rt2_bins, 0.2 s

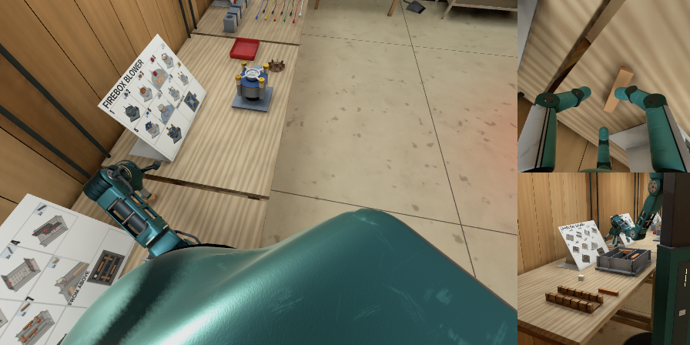R 611 38 53, 22 10 -97, -76 64 -11, 69, tips 0 -31 152, 24 14 152, -60 35 153. Base. Camera 80 -46 735, 38 -35 -86, -67 -74 0

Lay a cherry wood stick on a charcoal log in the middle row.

0 133 126 129 110 130 145 136 128 128 128 128 128 128 128 128 128 128 128 128
